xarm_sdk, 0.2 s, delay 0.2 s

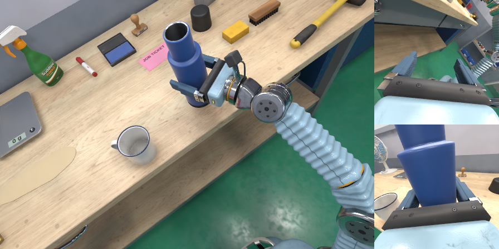R 647 -150 1051, 92 40 0, 40 -91 10, 79. L 367 300 848, 48 -80 -36, -67 -60 43, 94. Camera 268 4 1487, 49 -14 -86, -56 -81 -18
right.set_servo_cartesian([647.3, -150.1, 1051.1, 90.3, -84.3, 113.1])
right.set_gripper_position(710)
left.set_servo_cartesian([367.1, 300.1, 848.4, 129.4, -55.9, -3.2])
left.set_gripper_position(850)

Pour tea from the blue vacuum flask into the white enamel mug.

right.set_servo_cartesian([656.2, -125.9, 1047.6, 89.8, -67.0, 112.2])
right.set_gripper_position(506)
left.set_servo_cartesian([367.1, 300.1, 848.3, 129.5, -56.0, -3.2])
